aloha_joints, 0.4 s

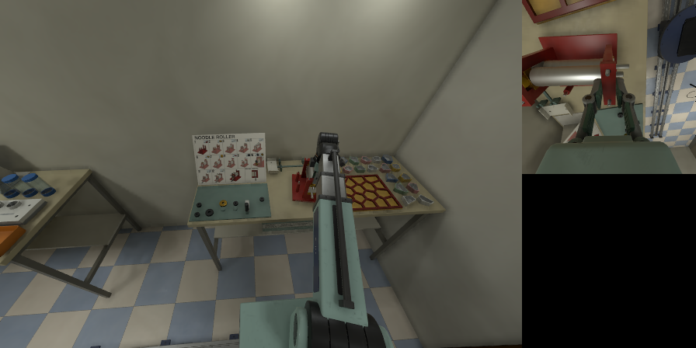R joints 14 100 75 74 0 -99 -94, 635 -149 162, 1 0 -100, -98 18 -1, 21. Torso joints 605. Base. Camera 37 165 791, 72 -5 -69, -6 -100 0
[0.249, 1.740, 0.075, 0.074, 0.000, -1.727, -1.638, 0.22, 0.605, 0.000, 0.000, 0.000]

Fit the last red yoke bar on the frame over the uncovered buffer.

[0.249, 1.740, 0.075, 0.074, 0.000, -1.727, -1.647, 0.39, 0.605, 0.000, 0.000, 0.000]
